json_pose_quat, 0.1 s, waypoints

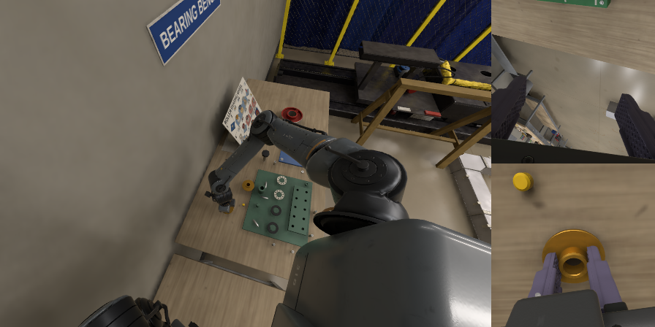R 372 -234 879, 0 0 -100, -28 96 0, 30. L 200 188 1239, -53 37 -76, -15 -93 -35, 94. Base. Head -66 60. Camera 187 -61 1764, 20 -45 -87, -91 -41 0
{"right": {"position": [0.372, -0.234, 0.879], "rotation": [0.002, -0.144, 0.990, -0.002], "gripper": 0.030}, "left": {"position": [0.200, 0.188, 1.239], "rotation": [0.192, -0.938, 0.022, 0.288], "gripper": 0.094}, "base": [0.000, 0.000, 0.000], "head": [-1.151, 1.052]}

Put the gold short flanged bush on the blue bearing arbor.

{"right": {"rotation": [0.004, -0.147, 0.989, 0.001], "gripper": 0.000}, "left": {"position": [0.200, 0.189, 1.239], "rotation": [0.188, -0.939, 0.023, 0.288]}, "head": [-1.149, 1.051]}
